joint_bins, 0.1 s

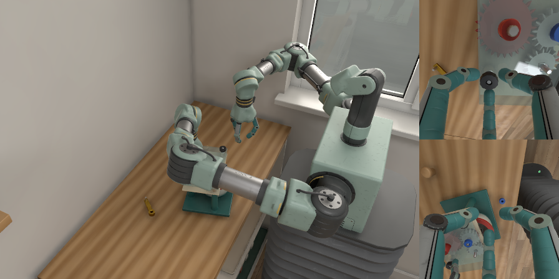R joints 98 47 -92 122 -119 110 70, 414 -202 1085, 0 0 -100, -86 50 0, 36, tips 0 -26 146, 22 13 146, -23 13 147. L joints 99 9 -105 81 -107 93 -91, 534 2 1036, 0 0 -100, -67 -74 0, 32, tips 0 24 147, 21 -12 146, -21 -12 147. Torso joints 455. Base. Camera 34 899 2039, 33 -69 -64, -90 -43 0

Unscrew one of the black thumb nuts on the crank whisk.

128 128 128 128 128 128 128 64 128 128 128 128 128 128 128 128 128 130 127 125 128 132 126 83 44 128 126 128 126 129 128 130 129 128 128 128 128 128
